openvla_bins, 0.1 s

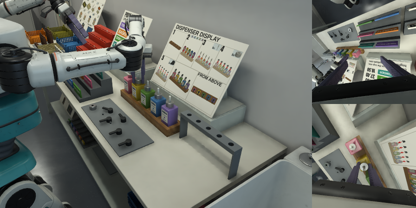R -81 -109 1158, 1 86 51, 100 3 -6, 31. L -355 -326 1245, 60 78 20, -32 0 95, 128. Base. Camera 1445, 0 -86 -51

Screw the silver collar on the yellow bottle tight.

128 128 129 128 159 146 1 128 128 128 128 128 128 255 128 128 128
